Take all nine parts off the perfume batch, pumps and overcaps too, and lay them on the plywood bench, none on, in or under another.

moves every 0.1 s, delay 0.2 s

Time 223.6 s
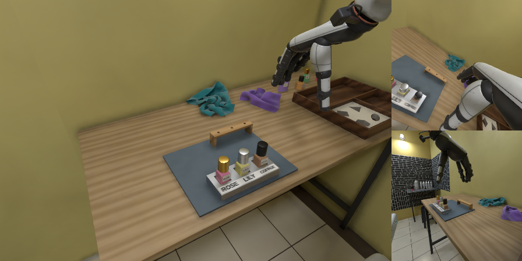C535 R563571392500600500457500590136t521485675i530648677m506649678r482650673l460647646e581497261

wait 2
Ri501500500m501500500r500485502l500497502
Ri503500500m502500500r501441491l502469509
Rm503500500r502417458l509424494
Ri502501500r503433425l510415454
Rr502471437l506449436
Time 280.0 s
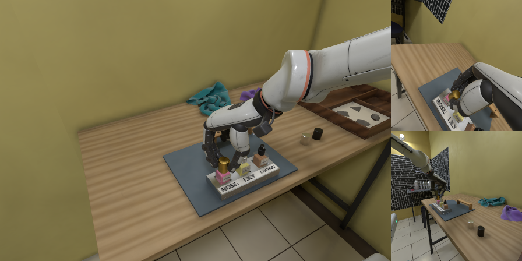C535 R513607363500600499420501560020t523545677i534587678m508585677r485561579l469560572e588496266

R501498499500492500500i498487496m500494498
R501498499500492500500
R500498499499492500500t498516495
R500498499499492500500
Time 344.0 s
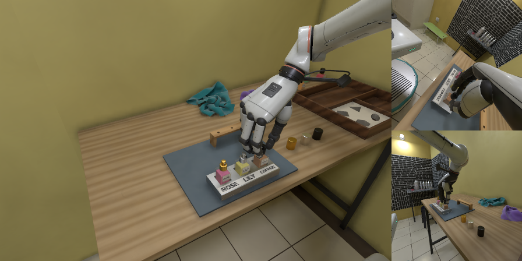C535 R542608378500600499413500451028t521542676i534591678m509591678r486557593l470556584e578500307

R500499499500517500500
R500499499501517501500
R501499499501516501500
R501499499501516500500
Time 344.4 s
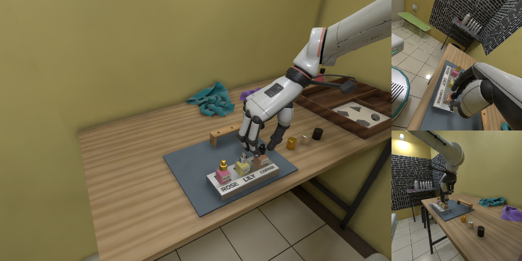C535 R542608378500600499403500475028t521542676i534591678m509591678r486557593l470555585e580499301

R501499499501516500500
R501499499501517500500
R501499499501517500500
R500499498501516500500
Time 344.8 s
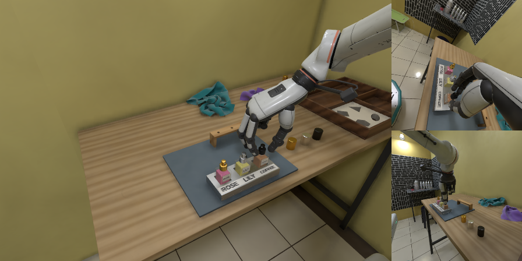C535 R542608378500600499400500500028t521542676i534591678m509591678r486557593l470555585e581497293

R500499498501516500500
R500499499501516500500
R500499500500517500500
R500500499500517500500
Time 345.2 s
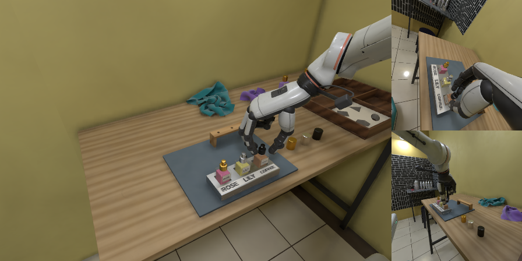C535 R542608378500600499403500525028t521542676i534591678m509591678r486557593l470555585e581496284

R501500499501516500500
R501499499501516500500
R500498499501516500500
R499499499501516500500
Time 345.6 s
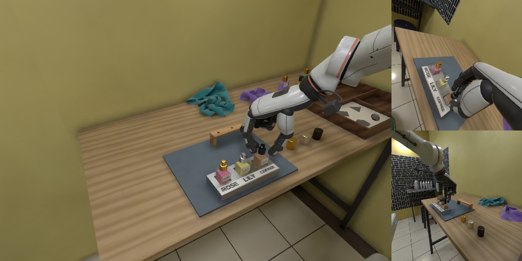C535 R542608378499600499413500549028t521542676i534591678m509591678r486557593l470555585e582495277

R500499499501516500500
R501500500501517500500
R500500499500517500500
R500500499500516499500
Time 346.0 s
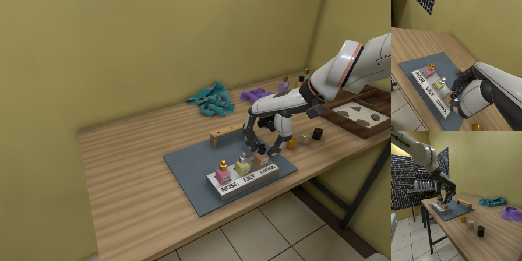C535 R542608378499600499428500569028t521542676i534591678m509591678r486557593l470555585e583496269

R500499500500516499500
R500499499501516500500
R500499499501516500500
R500499499500515499500
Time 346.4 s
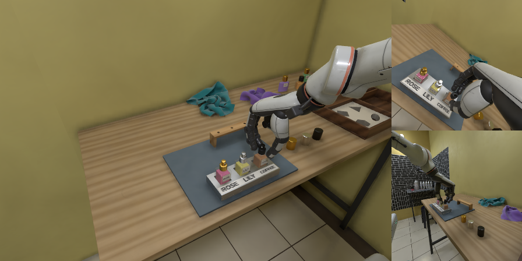C535 R542608378499600499448500585028t521542676i534591678m509591678r486557593l470555585e584497263

R500500500500514499500
R500500500500514500500
R500500500500514500500
R500500500500515499500
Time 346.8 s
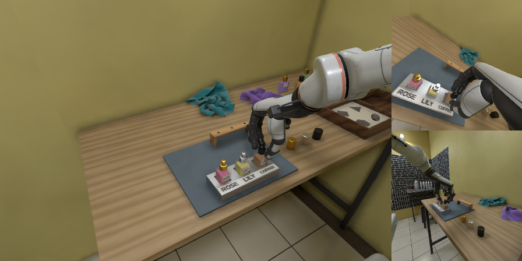C535 R542608378498600499468500595028t521542676i534591678m509591678r486557593l470555585e587497260

R500500500500517499500
R500499500500517499500
R500499500500517499500
R500499500500517500500
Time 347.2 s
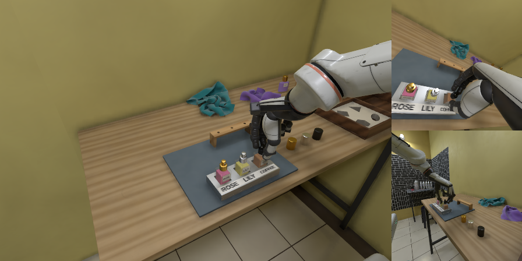C535 R542608378498600500492500600028t521542676i534591678m509591678r486557593l470555585e589497261

R500500500500517500500
R501501500499517499500
R501501500499516499500
R500500500500516500500
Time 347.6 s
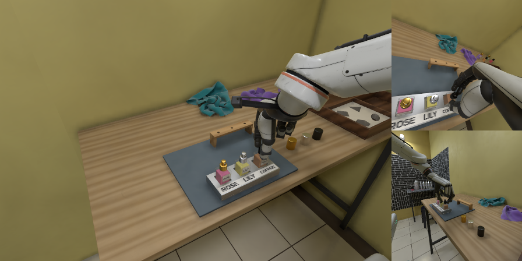C535 R542608378498600500518500598028t521542676i534591678m509591678r486557593l470555585e589497264

R500500500500516500500
R500500500499517499500
R500501500499517499500
R500501500499516500500
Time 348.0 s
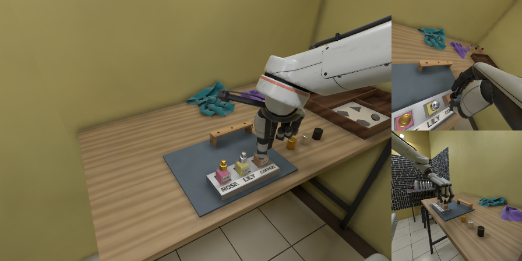C535 R542608378498600501542500591028t521542676i534591678m509591678r486557593l470555585e587496269

R501501499499516500500
R500500500499516500500
R500500500499516499500
R500500500499517499500
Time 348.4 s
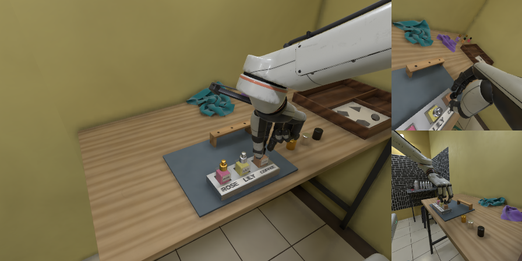C535 R542608378498600501563500578028t521542676i534591678m509591678r486557593l470555585e583495275

R500500500499517500500
R500500500499516500500
R501500500499516500500
R501500500499516500500
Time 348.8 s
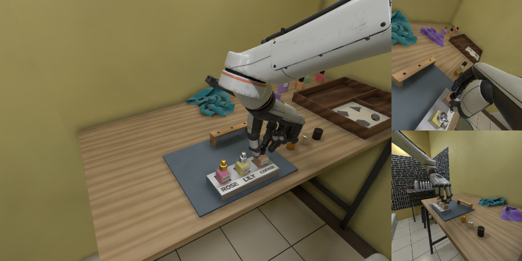C535 R542608378499600501581501559028t521542676i534591678m509591678r486557593l470555585e577496282

R500500500500516500500
R500500500500513500500
R500500500499509500500
R501499500499505500500
